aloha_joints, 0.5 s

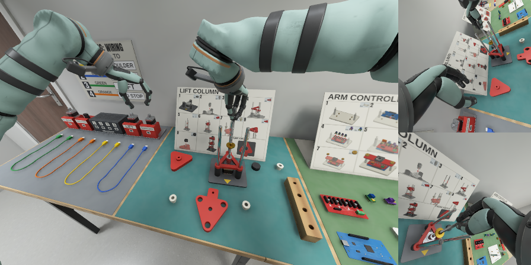R joints 137 31 -94 77 -127 120 -114, 546 7 263, 0 0 -100, 79 -61 0, 0, tips 13 33 104, 21 44 106, 5 41 105. L joints 88 83 -39 89 142 -102 19, 530 303 293, 0 0 -100, -68 73 0, 32, tips 13 -17 105, 20 -62 105, 5 -62 105. Torso joints 184. Base. Camera 191 23 464, 77 20 -60, 22 -97 -4
[1.532, 1.453, -0.682, 1.558, 2.474, -1.787, 0.329, 0.40, 0.013, -0.017, 0.105, 0.020, -0.062, 0.105, 0.005, -0.062, 0.105, 2.383, 0.537, -1.638, 1.349, -2.224, 2.090, -1.990, 0.00, 0.013, 0.033, 0.104, 0.021, 0.044, 0.106, 0.005, 0.041, 0.105, 0.184, 0.000, 0.000, 0.000]

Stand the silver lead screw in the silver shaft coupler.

[1.532, 1.453, -0.682, 1.558, 2.474, -1.787, 0.329, 0.40, 0.013, -0.017, 0.105, 0.020, -0.062, 0.105, 0.005, -0.061, 0.105, 2.371, 0.548, -1.633, 1.401, -2.229, 2.086, -1.945, 0.00, 0.014, 0.037, 0.103, 0.019, 0.040, 0.104, 0.005, 0.039, 0.104, 0.184, 0.000, 0.000, 0.000]
